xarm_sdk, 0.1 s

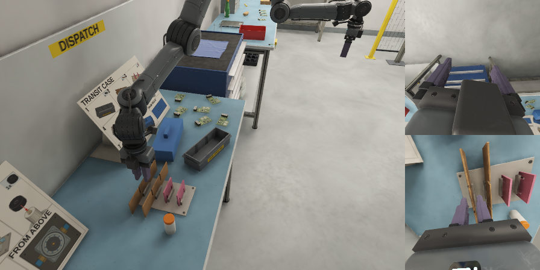R 15 -742 81, 0 1 -100, 96 26 0, 22. L 461 363 217, 0 0 -100, 0 -100 0, 94. Base. Camera 465 -1112 708, -39 66 -64, 86 51 -1
right.set_servo_cartesian([14.6, -741.9, 81.5, 180.0, -0.3, 105.3])
right.set_gripper_position(201)
left.set_servo_cartesian([460.5, 362.7, 217.4, 180.0, 0.0, 0.0])
left.set_gripper_position(850)
base.move(0.0, 0.0, 0.0)

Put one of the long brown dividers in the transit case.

right.set_servo_cartesian([13.9, -741.9, 69.0, 180.0, -0.2, 105.4])
left.set_servo_cartesian([460.7, 362.9, 217.5, 180.0, 0.0, 0.0])
